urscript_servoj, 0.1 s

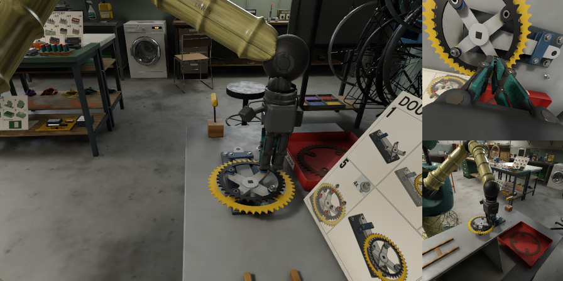R joints 133 -13 -60 109 53 -64 -18, 598 -550 967, 0 1 -100, 85 53 0, 8. Torso joints 507. Base. Camera 75 -714 1312, 74 47 -48, 53 -85 0
servoj([2.3158, -0.2349, -1.0427, 1.9082, 0.9204, -1.1229, -0.3063])
rq_move(236)
set_torso([0.507])
set_base([0.000, 0.000, 0.0000])

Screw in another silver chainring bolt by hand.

servoj([2.2412, -0.2761, -1.1341, 1.9225, 1.0015, -1.1878, 0.1210])
rq_move(239)
set_base([0.000, 0.000, 0.0003])
